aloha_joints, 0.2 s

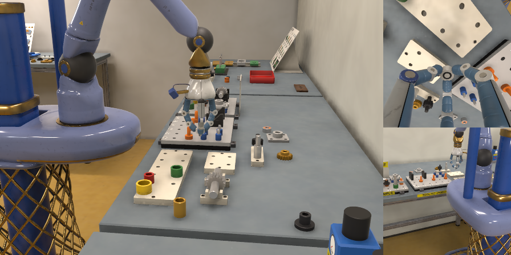R joints 24 20 20 121 -10 41 -99, 439 -44 85, 0 0 -100, -20 98 0, 20, tips 0 -18 146, 15 9 146, -15 9 146. Torso joints 530. Base. Camera 578 -1182 446, -14 94 -30, 99 14 -1
[0.418, 0.350, 0.348, 2.107, -0.179, 0.711, -1.726, 0.14, 0.000, -0.018, 0.146, 0.015, 0.009, 0.146, -0.015, 0.009, 0.146, 0.530, 0.000, 0.000, 0.000]

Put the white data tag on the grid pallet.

[0.346, 0.366, 0.371, 2.088, -0.197, 0.720, -1.673, 0.03, 0.000, -0.002, 0.139, -0.003, -0.002, 0.135, 0.003, -0.002, 0.135, 0.530, 0.000, 0.000, 0.000]
